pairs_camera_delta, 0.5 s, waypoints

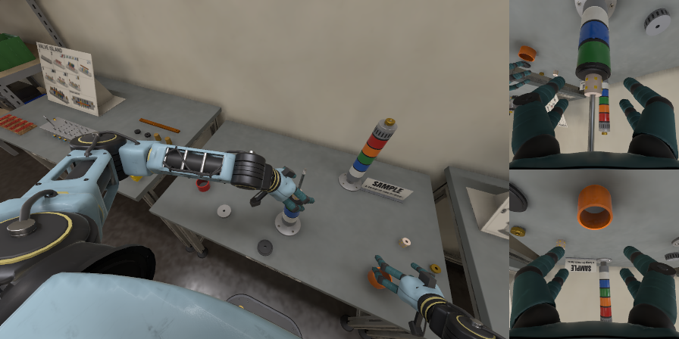R 403 284 546, 15 -8 99, -98 -17 14, 80, tips 19 -48 131, 19 48 131, -19 48 131, -19 -48 131. L 123 64 564, 62 27 74, -40 -70 59, 80, tips 18 48 131, 19 -48 131, -19 -48 131, -19 48 131. Base. Camera 713, 0 -63 -78

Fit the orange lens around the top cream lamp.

R: position x=+0 y=+0 z=+0 rotation rx=+0.0 ry=+0.1 rz=+0.0 thumb thumb_x=+0 thumb_y=-1 thumb_z=+0 index index_x=+0 index_y=+0 index_z=+0 middle middle_x=+0 middle_y=+0 middle_z=+0 ring ring_x=+0 ring_y=+0 ring_z=+0 | L: position x=-82 y=+15 z=+13 rotation rx=+0.1 ry=-2.7 rz=-3.5 grip=+1 thumb thumb_x=+0 thumb_y=+0 thumb_z=+0 index index_x=+0 index_y=+0 index_z=+0 middle middle_x=+0 middle_y=+1 middle_z=+0 ring ring_x=+0 ring_y=+0 ring_z=+0 | base forward=+0 left=+0 turn_left=+0.0
